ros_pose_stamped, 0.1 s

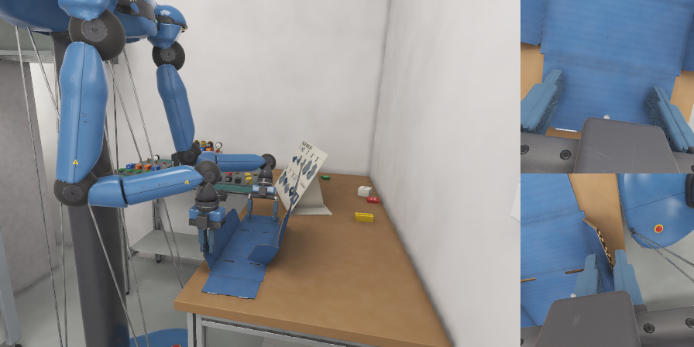R 299 -118 60, 0 0 -100, -99 11 0, 18. L 429 243 20, -4 -42 -91, -100 10 0, 94. Base. Camera 513 -943 507, -8 96 -25, 100 9 3
right_pose: {position: {x: 0.2989, y: -0.1184, z: 0.0604}, orientation: {x: 0.666, y: -0.746, z: 0.000, w: 0.001}}
right_gripper: {position: 0.0177}
left_pose: {position: {x: 0.4291, y: 0.2429, z: 0.0196}, orientation: {x: 0.656, y: -0.723, z: 0.145, w: 0.158}}
left_gripper: {position: 0.0937}
base: {forward: 0.0000, left: 0.0000, turn_left: 0.000}

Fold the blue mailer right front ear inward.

right_pose: {position: {x: 0.3062, y: -0.1187, z: 0.0642}, orientation: {x: 0.665, y: -0.746, z: 0.001, w: 0.001}}
right_gripper: {position: 0.0000}
left_pose: {position: {x: 0.4284, y: 0.2420, z: 0.0163}, orientation: {x: 0.655, y: -0.724, z: 0.145, w: 0.160}}
left_gripper: {position: 0.0938}
base: {forward: 0.0000, left: -0.0002, turn_left: 0.000}
